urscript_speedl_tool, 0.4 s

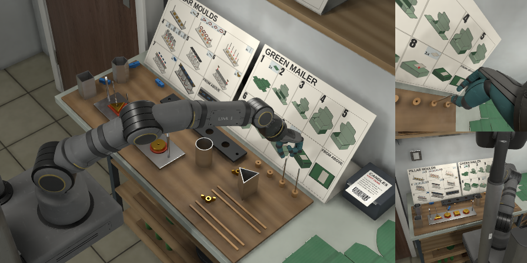R 264 1203 1101, -1 100 0, 98 1 18, 6, tips 13 26 104, 13 53 105, 6 37 63. Base. Camera 1349, 1 71 70, 100 -1 0

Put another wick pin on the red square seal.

speedl(in_tool([0.002, 0.000, 0.024, -0.02, 0.00, 0.00]), a=5)
rq_move(255)
set_thumb([0.000, 0.017, -0.005])
set_index([0.002, -0.019, -0.005])
set_middle([0.000, 0.000, -0.004])
set_base([0.000, 0.000, 0.000])
